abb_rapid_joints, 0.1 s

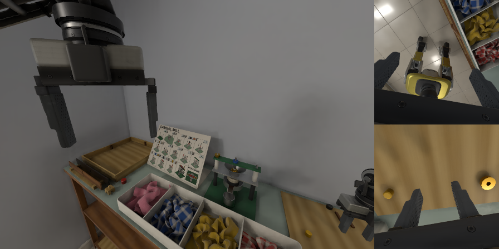R joints 64 103 -90 80 -79 66 16, 241 -648 922, 0 0 -100, -66 -75 0, 46. L joints 123 15 -73 84 -57 116 -98, 341 30 1315, 0 0 -100, 0 -100 0, 110. Torso joints 470. Base. Camera 129 -28 1388, 91 -28 -30, -29 -96 0
T_ROB_R: MoveAbsJ [64.1,102.6,-90.1,79.7,-79.2,66.1,16.0], vmax, fine, tool0;
T_ROB_R: g_MoveTo 45.9;
T_ROB_L: MoveAbsJ [123.3,14.9,-72.7,84.4,-56.9,115.6,-97.6], vmax, fine, tool0;
T_ROB_L: g_MoveTo 110.0;
Set_torso [469.7];
Set_base [0.0,0.0,0.0];

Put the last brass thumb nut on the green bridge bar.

T_ROB_R: MoveAbsJ [64.1,102.7,-90.1,79.8,-79.1,66.1,15.9], vmax, fine, tool0;
T_ROB_L: MoveAbsJ [123.4,14.9,-72.7,84.5,-56.9,115.6,-97.6], vmax, fine, tool0;
Set_base [5.3,-0.1,-4.7];
